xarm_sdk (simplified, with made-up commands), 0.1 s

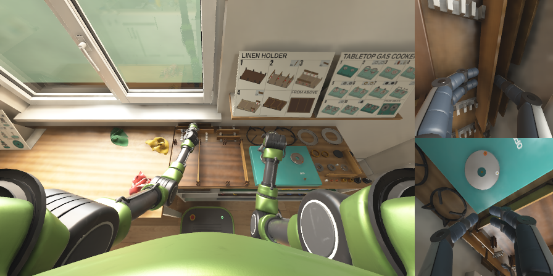R 502 -339 952, 14 0 -99, -85 52 -12, 19, tips 0 -19 145, 12 18 146, -12 18 147. L 702 94 828, 48 0 -88, 88 0 48, 27, tips 0 26 146, 12 -18 147, -12 -18 147. Base. Head 0 58. Camera 103 -1 1699, 53 0 -85, 0 -100 0
right.set_servo_cartesian([502.5, -338.8, 952.5, -173.2, 3.8, -120.9])
right.set_gripper_position(129)
right.move_thumb(0.0, -18.6, 145.3)
right.move_index(11.5, 17.6, 146.5)
right.move_middle(-11.5, 17.8, 146.7)
left.set_servo_cartesian([701.9, 93.5, 828.0, 151.5, 0.1, 89.7])
left.set_gripper_position(182)
left.move_thumb(0.0, 26.0, 145.8)
left.move_index(11.5, -17.9, 146.9)
left.move_middle(-11.5, -18.2, 146.8)
base.move(0.0, 0.0, 0.0)
head.move(-0.1, 58.0)

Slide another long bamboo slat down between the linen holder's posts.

right.set_servo_cartesian([502.2, -338.8, 952.5, -173.2, 3.9, -120.9])
right.move_thumb(0.0, -18.5, 145.3)
right.move_index(11.5, 18.5, 146.4)
right.move_middle(-11.5, 18.0, 146.5)
left.set_servo_cartesian([700.8, 93.1, 817.0, 151.5, 0.1, 89.7])
left.set_gripper_position(183)
left.move_thumb(0.0, 26.7, 146.2)
left.move_index(11.5, -18.5, 146.9)
left.move_middle(-11.5, -18.7, 146.7)
base.move(0.1, 0.0, 0.0)
